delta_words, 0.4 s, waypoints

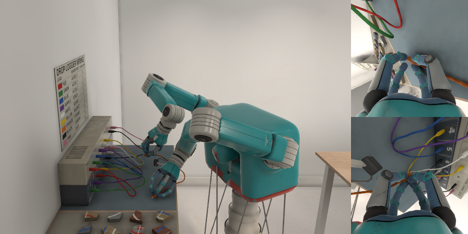R -108 544 1263, -50 85 17, -32 -36 87, 7, tips 0 -14 121, 6 0 116, 0 6 117, -12 0 121. L -62 632 1091, -53 64 -57, -21 55 81, 15, tips 0 14 123, 15 0 123, 0 -15 124, -15 0 123. Base. Camera 650, 0 29 96, 100 -2 0

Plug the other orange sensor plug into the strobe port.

R left 1 tipaway 0 close 7t500510494i493500495m500492495r517500489 L left 1 down 6 near 2 tipaway 0 close 15t500473475i463500465m500537464r537500463 B500500500
